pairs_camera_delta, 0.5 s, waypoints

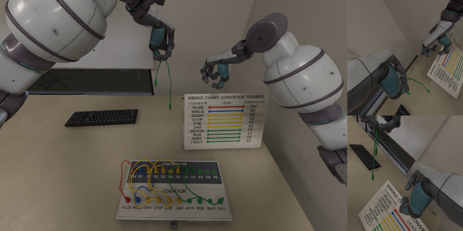R 163 -134 568, -10 74 67, -48 -62 62, 12, tips 24 35 133, 26 81 135, 9 54 93. L -38 -213 486, 0 70 72, -49 62 -61, 0, tips 24 -48 134, 28 -65 135, 9 -56 79. Base. Head 0 45. Camera 629, 0 -71 -71

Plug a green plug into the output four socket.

R: position x=-103 y=+71 z=+2 rotation rx=-5.4 ry=-8.9 rz=+4.2 thumb thumb_x=+0 thumb_y=-1 thumb_z=+0 index index_x=+1 index_y=+0 index_z=+0 middle middle_x=+0 middle_y=+0 middle_z=+0 | L: position x=-5 y=+20 z=-72 rotation rx=-0.7 ry=+3.6 rz=+3.6 thumb thumb_x=+0 thumb_y=-4 thumb_z=-2 index index_x=+1 index_y=+4 index_z=-2 middle middle_x=+0 middle_y=+0 middle_z=+0 | base forward=+0 left=+0 turn_left=+0.0
